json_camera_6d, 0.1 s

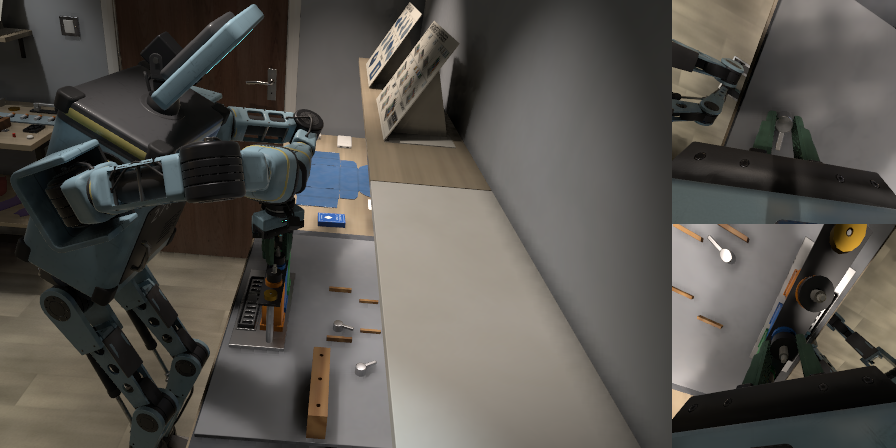R -137 77 1255, -8 88 47, -77 25 -59, 34. L -188 85 1528, -12 81 57, 97 -1 22, 23. Base. Camera 831, 8 -88 -47
{"right": {"position": [-0.137, 0.077, 1.255], "rotation": [0.633, 0.408, -0.658, -0.770, 0.247, -0.588], "gripper": 0.034}, "left": {"position": [-0.188, 0.085, 1.528], "rotation": [-0.188, -0.583, 0.791, 0.975, -0.012, 0.223], "gripper": 0.023}, "base": [0.000, 0.000, 0.000]}

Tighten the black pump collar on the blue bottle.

{"right": {"position": [-0.138, 0.076, 1.254], "rotation": [0.543, 0.430, -0.722, -0.836, 0.192, -0.514], "gripper": 0.025}, "left": {"position": [-0.188, 0.085, 1.528], "rotation": [-0.188, -0.583, 0.791, 0.975, -0.013, 0.223], "gripper": 0.000}, "base": [0.000, 0.000, 0.000]}
